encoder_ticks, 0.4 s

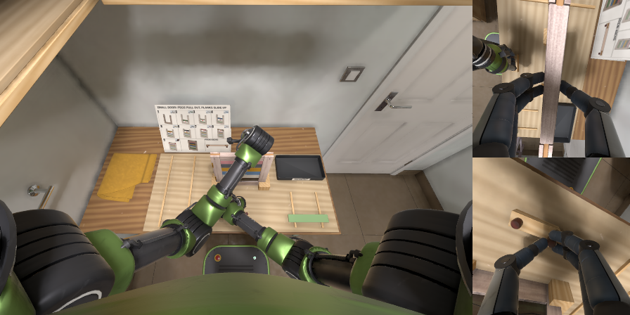R joints -51 -1 76 -33 -90 -65, 334 6 69, -4 6 -100, -50 87 7, 2, tips 0 -13 144, 12 5 145, -12 7 146. L joints -39 15 99 -32 -86 -151, 512 -25 328, 0 20 -98, 100 -1 0, 17, tips 0 18 145, 12 -17 146, -12 -16 146. Torso joints 834. Base. Head 0 60. Camera 100 0 1042, 49 0 -87, 0 -100 0
1472,2039,2915,1670,1026,1311,2,0,-13,144,12,5,145,-12,7,146,1605,2219,3172,1688,1068,324,17,0,18,145,12,-17,146,-12,-16,146,834,0,0,2048,2048,2734

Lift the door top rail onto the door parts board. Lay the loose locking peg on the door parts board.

1471,2043,2899,1670,1036,1318,0,0,4,136,12,-10,138,-12,-12,136,1606,2222,3181,1689,1059,318,2,0,6,141,12,-7,142,-12,-6,142,834,0,0,2048,2049,2734
